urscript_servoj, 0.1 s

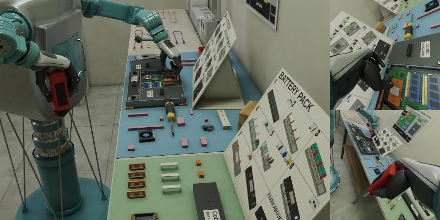R joints 3 63 48 118 111 -102 -24, 335 -395 239, -2 15 -99, 62 78 10, 35, tips 16 13 124, 22 63 125, 4 64 125. L joints 63 56 -63 123 49 -66 37, 487 185 71, 0 0 -100, -89 46 0, 14, tips 17 -26 106, 17 -67 108, 7 -44 74. Torso joints 249. Base. Camera 827 -1185 624, -24 86 -45, 97 24 -5
servoj([0.0448, 1.0945, 0.8422, 2.0565, 1.9375, -1.7836, -0.4136]) # right
rq_move(161) # right
set_thumb([0.016, 0.013, 0.124]) # right
set_index([0.022, 0.063, 0.125]) # right
set_middle([0.004, 0.064, 0.125]) # right
servoj([1.1082, 0.9781, -1.0985, 2.1490, 0.8635, -1.1583, 0.6478]) # left
rq_move(218) # left
set_thumb([0.017, -0.026, 0.106]) # left
set_index([0.017, -0.067, 0.108]) # left
set_middle([0.007, -0.044, 0.074]) # left
set_torso([0.249])
set_base([0.000, 0.000, 0.0000])

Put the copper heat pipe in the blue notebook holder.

servoj([0.0457, 1.0973, 0.8425, 2.0564, 1.9393, -1.7839, -0.4114]) # right
rq_move(200) # right
set_thumb([0.020, 0.057, 0.110]) # right
set_index([0.019, 0.035, 0.112]) # right
set_middle([0.005, 0.048, 0.118]) # right
servoj([1.1284, 1.0663, -1.1047, 2.0820, 1.1543, -0.9952, 0.1995]) # left
set_middle([0.007, -0.043, 0.074]) # left
set_base([0.000, 0.000, -0.0004])
